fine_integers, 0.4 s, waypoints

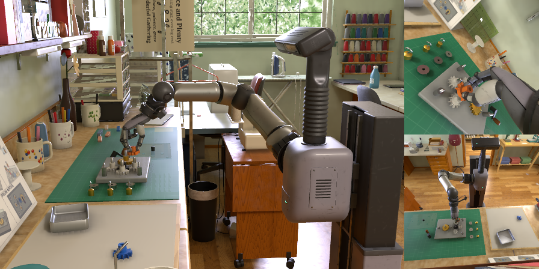R 562 -245 105, 0 -1 -100, 100 0 0, 10, tips 12 29 104, 21 50 106, 5 53 104, -8 35 48. Base. Camera 428 1211 496, -6 -97 -23, -100 6 0
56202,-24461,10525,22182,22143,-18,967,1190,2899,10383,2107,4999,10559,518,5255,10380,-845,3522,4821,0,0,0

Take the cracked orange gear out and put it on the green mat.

50434,-15548,7419,22189,22178,-32,0,1593,4411,9885,1807,3899,10159,518,4855,10180,-846,3606,4669,-3,9,0
